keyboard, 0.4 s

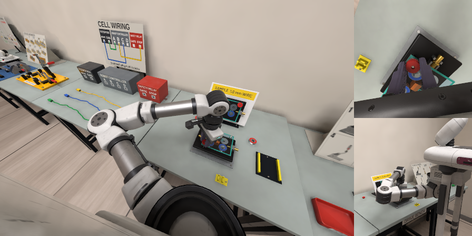R 127 462 294, 0 100 0, -37 0 93, 24. Base. Camera 552, 0 72 69, 100 0 0

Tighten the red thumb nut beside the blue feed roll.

> e4 x24
